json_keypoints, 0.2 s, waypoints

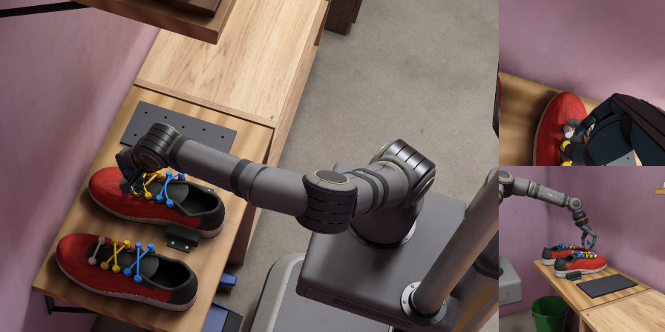R 539 112 110, -17 12 -98, 81 -55 -20, 7, tips 13 25 104, 13 53 105, 5 37 63. Base. Camera 217 901 1515, 7 -54 -84, -95 -30 11
{"arm": {"points": [559.3, 98.0, 227.7, 528.4, 119.6, 113.0, 550.3, 104.5, 107.4], "thumb": [13.0, 25.1, 104.2], "index": [12.8, 53.2, 104.9], "middle": [5.1, 36.7, 62.6]}, "base": [0.0, 0.0, 0.000]}

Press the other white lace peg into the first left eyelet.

{"arm": {"points": [553.1, 105.7, 218.4, 522.2, 126.9, 103.6, 544.4, 111.4, 98.1], "thumb": [12.6, 25.2, 104.4], "index": [12.7, 53.3, 104.7], "middle": [5.0, 36.7, 62.2]}, "base": [0.1, 0.7, -0.001]}
